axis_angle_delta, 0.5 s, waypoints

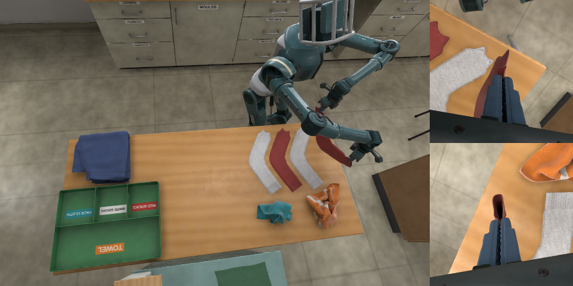R 606 -155 192, 18 0 -98, 1 -100 0, 2. L 315 -29 194, 0 1 -100, 38 93 1, 2. Base. Camera 319 -1025 1323, -22 32 -92, 70 71 8

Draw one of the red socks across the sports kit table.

right position: -0.4 0.0 0.0; rotation: 0.36 0.51 0.78 0.6; gripper: 0.0
left position: -0.6 -0.3 0.0; rotation: -0.25 0.04 0.97 0.3; gripper: 0.0
base: 0.0 0.0 0.0
